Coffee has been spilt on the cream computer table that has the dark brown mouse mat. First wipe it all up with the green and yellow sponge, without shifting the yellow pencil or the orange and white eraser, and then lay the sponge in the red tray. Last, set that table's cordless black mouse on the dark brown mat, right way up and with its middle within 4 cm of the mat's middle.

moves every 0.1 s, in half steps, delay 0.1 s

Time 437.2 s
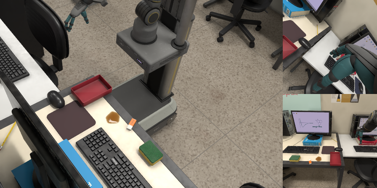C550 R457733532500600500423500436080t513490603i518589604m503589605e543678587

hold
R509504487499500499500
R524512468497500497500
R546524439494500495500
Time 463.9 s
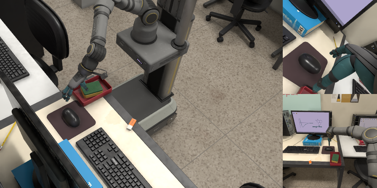C550 R463769461500600500420500440080t512489603i518589604m504590605e490708556

done
